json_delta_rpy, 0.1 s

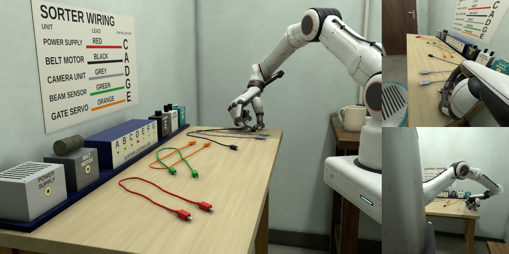R 281 -487 1, -9 43 -90, 90 41 11, 1, tips 25 50 154, 26 80 157, 9 64 89, -14 61 79, -32 60 72. Base. Camera 642 814 303, -10 -97 -20, -99 10 -3

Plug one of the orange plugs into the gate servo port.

{"arm": {"position": {"x": 0.2, "y": -0.5, "z": 0.3}, "grip": 0.02, "thumb": {"thumb_x": -0.1, "thumb_y": -1.1, "thumb_z": 0.0}, "index": {"index_x": 0.2, "index_y": 1.2, "index_z": 0.1}}}
